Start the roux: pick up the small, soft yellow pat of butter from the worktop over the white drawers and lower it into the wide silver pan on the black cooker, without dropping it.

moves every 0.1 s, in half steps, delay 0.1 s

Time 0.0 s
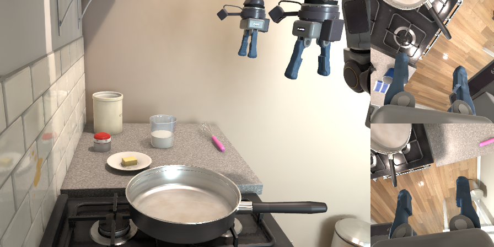C518 R544525489495600493485506599072e592466457 L558524408502600506588495548072e608468363

hold
R500504500 L500504500
R500516500e500516500 L500516500e500516500
R500532500e500532500 L500532500e500532500
R500548500e500548500 L500548500e500548500
R500562500e495556495 L500560500e496554497
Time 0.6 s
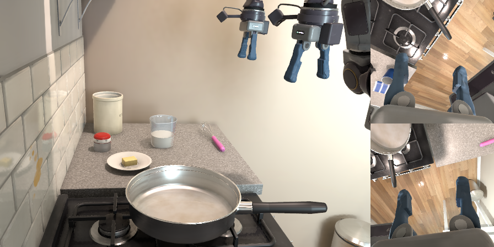C518 R544528489495600493484506599072e592471456 L558527408502600506588495548072e608472363

R500564500e493558495 L500564500e496556497
R500562500e493558495 L500562500e496556497
R500554500e498554498 L500556500e500554498
R500552500e502552500 L500552500e500552500
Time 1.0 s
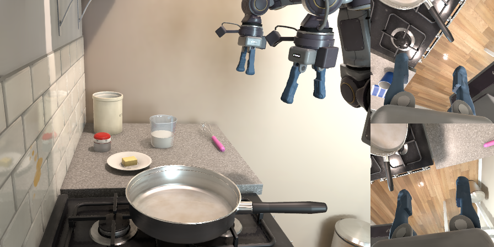C518 R544539489495600493484506599072e591480456 L558538408502600506588495548072e608481363

R500552500e502552500 L500552500e500552500
R500552500e502552500 L500552500e500552500
R500550500e502552500 L500552500e500552500
R500550500e502552500 L500550500e502552500
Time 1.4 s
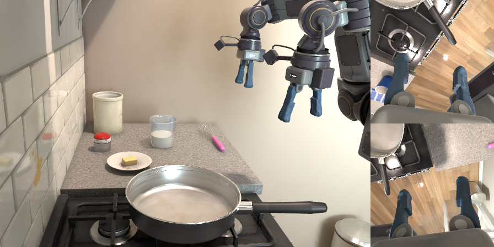C518 R544548489495600493485506599072e591489456 L558547408502600506588495548072e608490363

R500544500e507550505 L500542500e504552503
R500530500e509540508 L500530500e505542503
hold
hold
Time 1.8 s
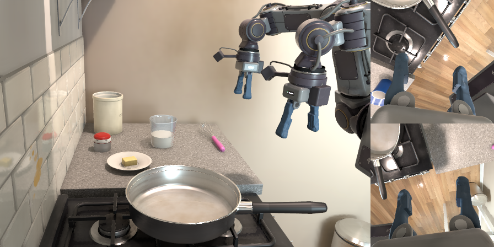C518 R544554489495600494485506599072e593496457 L558553408502600506588495548072e608498363

R500502500
hold
hold
hold
hold
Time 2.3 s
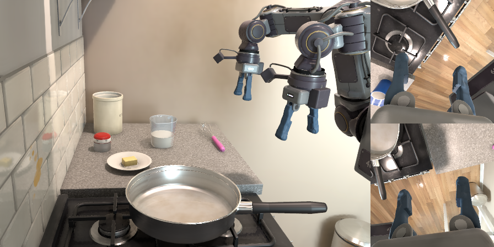C518 R544555489495600493484506599072e592496457 L558554408502600506588495548072e608498364

B508500500
B523500500
B539500500
B549500499
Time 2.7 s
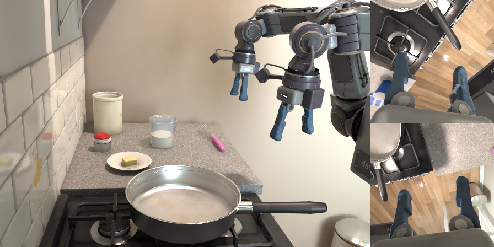C518 R536555488495600493484506599072e585496455 L551554406502600506588496548072e601498362

B551500499
B544500499
B530500500
B513500500
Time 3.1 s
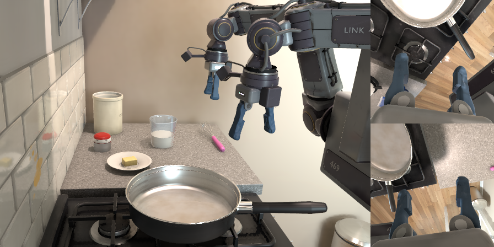C518 R517554485495600493485506599072e567497452 L532553404502600506588496548072e582498359

hold
hold
hold
hold
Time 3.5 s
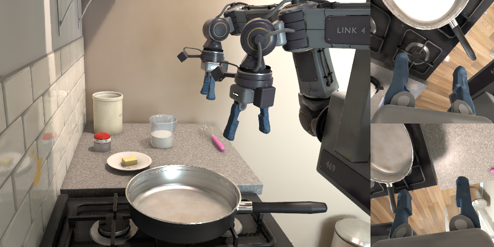C518 R518555485495600493485506599072e566497452 L532554404502600506588495548072e582498359

hold
R500500500500514500500
R498502502498534500500
R493504503495568497500e499500504
R491506504493598496500
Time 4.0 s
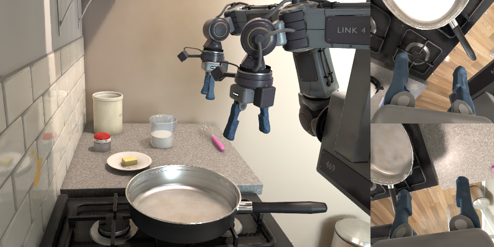C518 R517555485495600493496506600072e567496453 L532554404502600506588495548072e582498359

R487510506491622496500
R484512507489634496500
R482514509487638495500
R478516510484638497500
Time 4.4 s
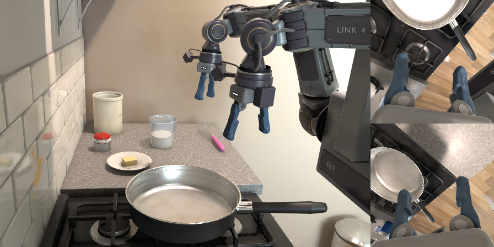C518 R515557486492599492561511578072e568495455 L532554404502600506588495548072e582498359

R473518511484638497500
R471522513482638498500
R466524516478638498500
R464528517476636499500
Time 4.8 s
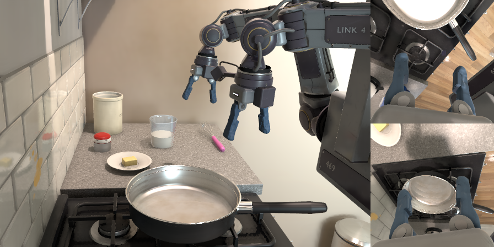C518 R511560488487599491599514507072e569495460 L532554404502600506588495548072e582498359

R459530520471636500500
R457532522469634500500
R454534526465632501500
R452536527461630500500
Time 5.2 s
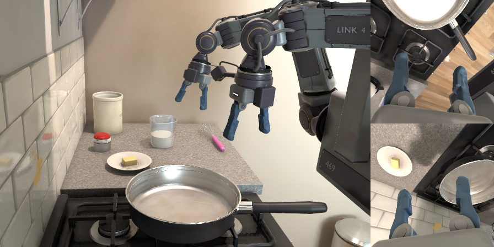C518 R504565492479597488573507433072e568496469 L532554404502600506588495548072e582498359

R448540528457630500500
R445542532453628499500
R442546533449626498500
R440548535445624497500
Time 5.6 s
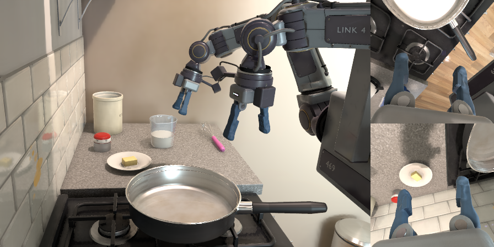C518 R495572497469593483506484401072e566500481 L532554404502600506588495548072e582498359

R440550533442624495500
R440550533438622492500
R443550532434620491500
R443552532431616490500
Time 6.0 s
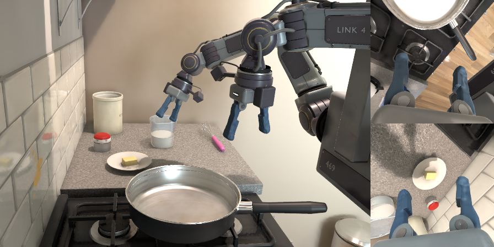C518 R485580502459588478441456432072e562509494 L532554404502600506588496548072e582498359

R443554530427614488500
R446556528423612485500
R446558526422610483500
R449560522420606482500
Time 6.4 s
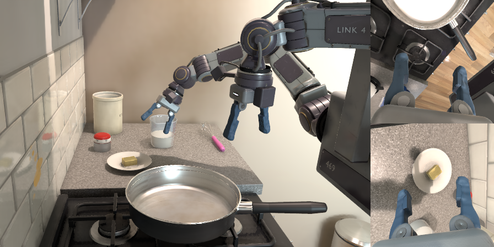C518 R475589507449582473414449506072e559522505 L532554404502600506588496548072e582498359

R452562517420600482500
R455560511424590483500
R462554507434576485500
R469548502445560487500
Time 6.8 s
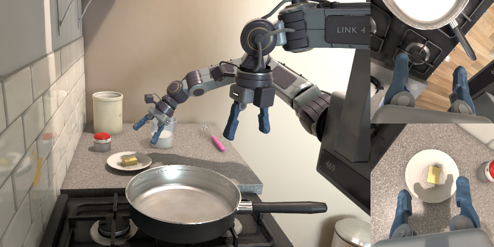C518 R467600509441574468432477570072e555537511 L532554404502600506588496548072e582498359

R476540499459542490500
R482534497473526493500
R486524497486514497500
R493516496
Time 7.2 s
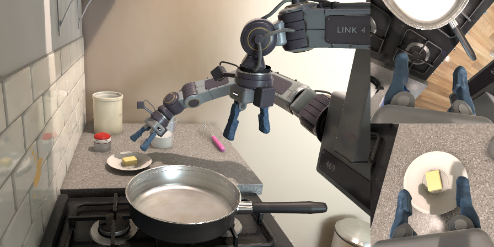C518 R463606509438571466451499587072e553544511 L532554404502600506588496548072e582498359

hold
hold
hold
R496508497500500500473
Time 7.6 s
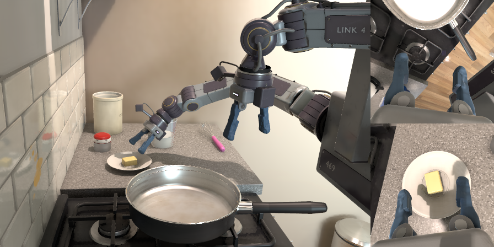C518 R462608509437570466452500588072e552544511 L532554404502600506588495548072e582498359

R491518494
R485534491500498500500
R480544488
R482546488
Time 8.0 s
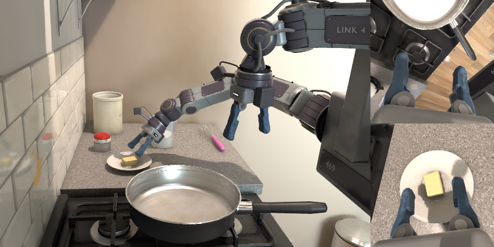C518 R460612507438570465452500587051e549548509 L532554404502600506588496548072e582498359

R484542489
R489532492
R493520495
R496510499
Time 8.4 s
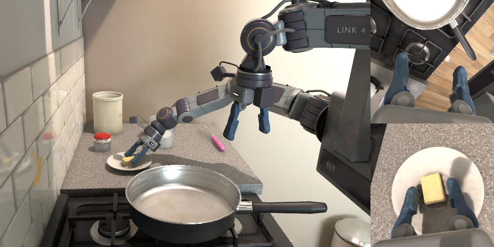C518 R458618506438570465451500587045e546553507 L532554404502600506588496548072e582498359

R498504500
R498502500500498500500
R500502500500498500483
R500500500
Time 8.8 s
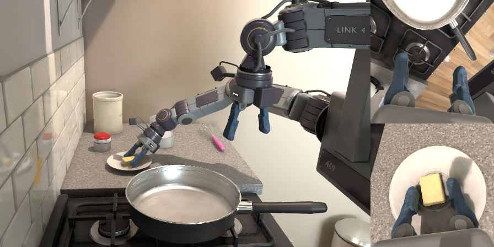C518 R458619506438570465451500587044e546553506 L532554404502600506588495548072e582498359

hold
hold
hold
hold
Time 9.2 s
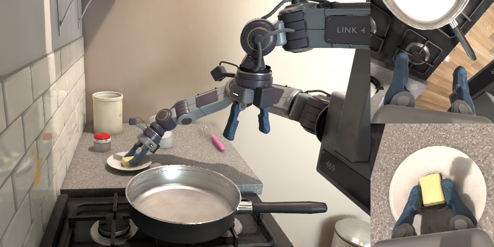C518 R458619506438570465451500587029e546553506 L532554404502600506588495548072e582498359

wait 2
R500492500
R500482498
R503462495
R506442489500498500500
R517422477500494500500
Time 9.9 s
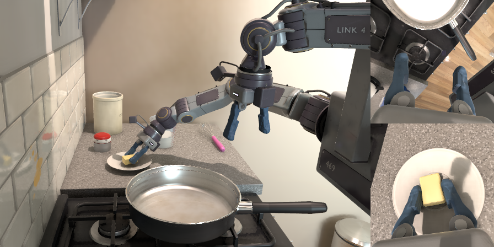C518 R458615505438570465451500587029e547549507 L532554404502600506588495548072e582498359

R526412462500488498500
R534416450500486498500
R535430446500486498500
R530452453500490498500
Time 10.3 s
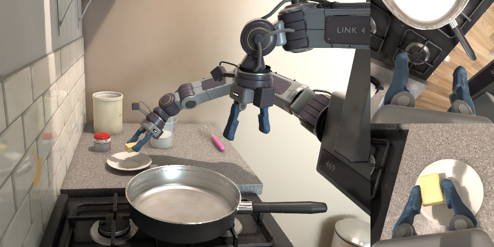C518 R462601499440570462446500584029e554538510 L532554404502600506588495548072e582498359

R521470465500492498500
R512484482
hold
R502498498
